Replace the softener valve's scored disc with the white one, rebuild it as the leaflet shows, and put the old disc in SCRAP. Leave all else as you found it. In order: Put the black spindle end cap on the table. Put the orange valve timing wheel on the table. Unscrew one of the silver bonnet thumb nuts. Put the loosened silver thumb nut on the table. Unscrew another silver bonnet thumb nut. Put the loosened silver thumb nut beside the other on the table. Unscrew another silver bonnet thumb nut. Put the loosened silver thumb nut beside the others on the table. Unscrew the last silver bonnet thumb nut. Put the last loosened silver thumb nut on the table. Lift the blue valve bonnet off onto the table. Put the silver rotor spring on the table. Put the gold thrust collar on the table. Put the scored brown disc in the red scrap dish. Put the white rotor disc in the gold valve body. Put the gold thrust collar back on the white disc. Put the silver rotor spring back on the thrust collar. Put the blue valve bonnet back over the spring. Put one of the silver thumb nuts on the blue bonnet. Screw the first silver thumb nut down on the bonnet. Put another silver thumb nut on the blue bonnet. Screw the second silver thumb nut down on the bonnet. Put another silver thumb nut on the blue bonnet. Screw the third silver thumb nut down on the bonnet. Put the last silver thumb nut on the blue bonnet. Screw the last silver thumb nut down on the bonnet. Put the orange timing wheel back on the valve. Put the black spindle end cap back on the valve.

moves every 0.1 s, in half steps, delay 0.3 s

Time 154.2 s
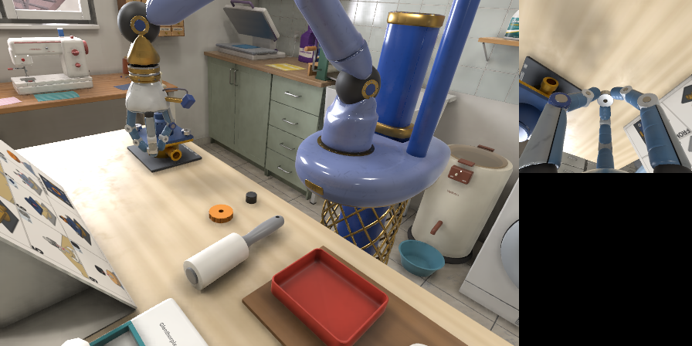C529 R446576408500600501433501425020t500483646i515509646m483509646e514480436

R527528427
R525532431
R519544443
R514554459
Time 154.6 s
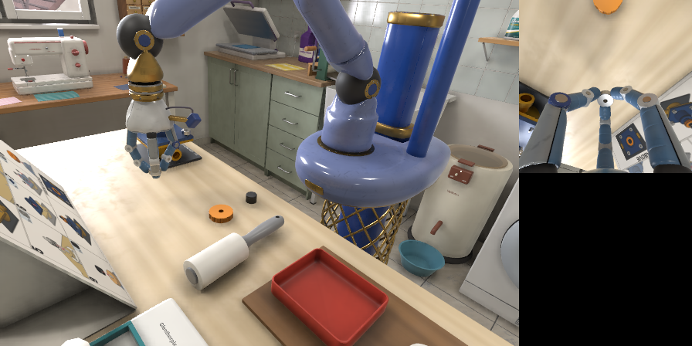C529 R451581392501600501433501425020t500483646i515509646m483509646e514483429

R508552477i490493495m511494494
R504544490t500509496i489492494m513493493
R501532498t500510495i487492493m514492492
R498520499t500508497i491495496m509494496
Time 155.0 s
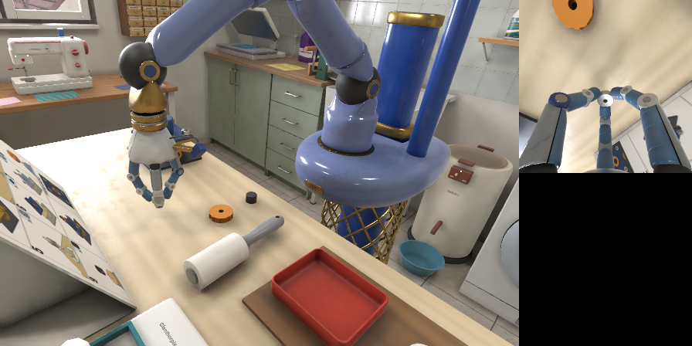C529 R454593383501600501433501425019t500483646i515508646m484509646e512488422

R499508502i490495496
Rm508493496
Ri490495495m509493495
hold
